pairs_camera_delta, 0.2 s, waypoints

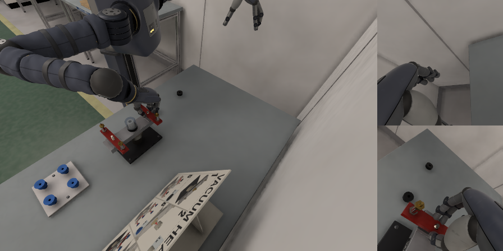R -149 -51 633, -3 62 78, 66 -58 48, 19, tips 16 29 124, 24 63 125, 7 63 125, -10 42 56, -22 41 51. L 201 -389 664, -3 62 79, -97 -20 12, 96, tips 15 12 123, 21 -106 124, 4 -106 125, -13 -107 122, -28 -104 102. Base. Camera 587, 3 -62 -78

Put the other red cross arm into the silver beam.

R: position x=+0 y=+1 z=+1 grip=-15 thumb thumb_x=+2 thumb_y=+17 thumb_z=-5 index index_x=-1 index_y=-9 index_z=-3 middle middle_x=-1 middle_y=-8 middle_z=-3 ring ring_x=+0 ring_y=+0 ring_z=+0 little little_x=+0 little_y=+0 little_z=+0 | L: position x=+0 y=+0 z=+0
